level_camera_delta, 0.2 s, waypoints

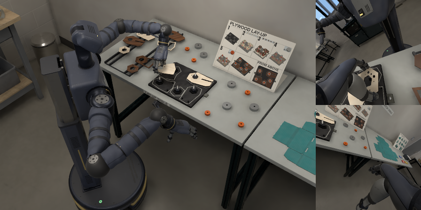R 55 1196 946, 0 100 0, 95 0 31, 96, tips 15 -12 123, 21 106 124, 4 106 125, -13 107 122, -28 104 102. L -49 1253 1530, 0 100 -1, 33 1 94, 75, tips 15 -1 125, 23 -90 126, 6 -92 125, -10 -42 56, -22 -41 51. Base. Camera 1351, -3 72 69, 100 4 0

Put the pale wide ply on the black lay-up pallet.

R500500500t500500500 L499501474500532501485t502471499i499514500m500515498r500500501l500500500 B500500500
